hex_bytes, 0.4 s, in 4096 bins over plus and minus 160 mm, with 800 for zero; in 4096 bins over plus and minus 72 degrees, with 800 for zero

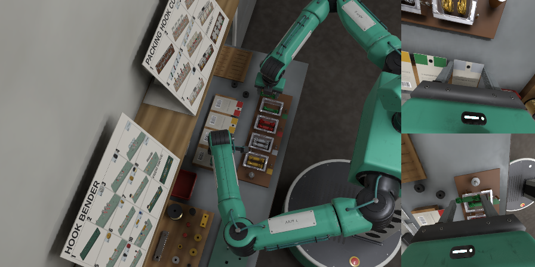R 203 1684 937, 1 100 6, 95 1 -30, 61. L 4 1732 665, 0 100 0, -30 0 -95, 69. Base. Camera 1755, -4 91 41, 100 4 0

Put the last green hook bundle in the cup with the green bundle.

7499158B47F97B67FE77B800800800800800800749800800800
